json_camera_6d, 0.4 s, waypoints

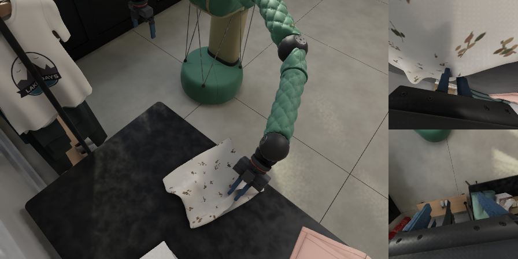R -232 -464 1186, -2 55 84, 74 57 -36, 110. L 133 215 848, -52 78 35, 71 63 -32, 17. Camera 1680, 2 -55 -84
{"right": {"position": [-0.232, -0.464, 1.186], "rotation": [0.675, -0.612, 0.412, 0.737, 0.572, -0.359], "gripper": 0.110}, "left": {"position": [0.133, 0.215, 0.848], "rotation": [0.465, -0.087, 0.881, 0.713, 0.626, -0.315], "gripper": 0.017}}

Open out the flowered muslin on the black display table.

{"right": {"position": [-0.232, -0.464, 1.185], "rotation": [0.675, -0.613, 0.412, 0.738, 0.572, -0.359], "gripper": 0.110}, "left": {"position": [0.125, 0.211, 0.853], "rotation": [0.469, -0.094, 0.878, 0.714, 0.626, -0.315], "gripper": 0.006}}
